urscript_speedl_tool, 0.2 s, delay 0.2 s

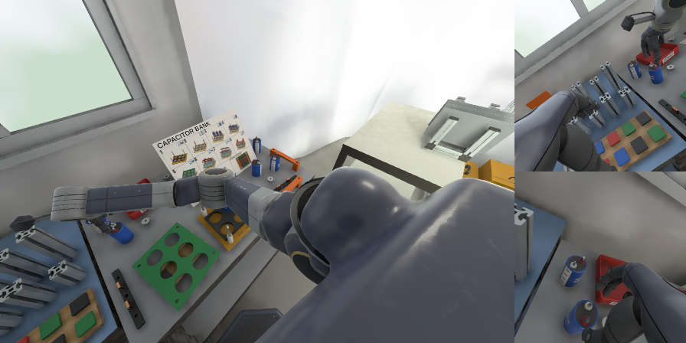R -492 514 286, -12 99 -8, -55 0 84, 57, tips 15 10 124, 24 82 125, 6 82 125, -10 40 65, -22 39 59. L -488 399 -70, 1 98 21, 66 15 -74, 96, tips 15 12 123, 21 -106 124, 4 -106 125, -13 -107 122, -28 -104 102. Base. Head -48 45. Camera 642, 0 70 71, 100 0 0

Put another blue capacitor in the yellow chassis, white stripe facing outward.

speedl(in_tool([-0.001, 0.001, 0.019, 0.00, 0.00, 0.00]), a=5) # right
rq_move(100) # right
set_thumb([0.000, 0.000, 0.000]) # right
set_index([-0.002, 0.010, 0.000]) # right
set_middle([0.000, 0.006, 0.000]) # right
set_ring([0.000, 0.000, 0.000]) # right
set_little([0.000, 0.000, 0.000]) # right
speedl(in_tool([0.000, 0.000, 0.000, 0.00, 0.00, 0.00]), a=5) # left
rq_move(0) # left
set_thumb([0.000, 0.000, 0.000]) # left
set_index([0.000, 0.000, 0.000]) # left
set_middle([0.000, 0.000, 0.000]) # left
set_ring([0.000, 0.000, 0.000]) # left
set_little([0.000, 0.000, 0.000]) # left
set_base([0.000, 0.000, 0.00])
set_head([0.00, 0.00])
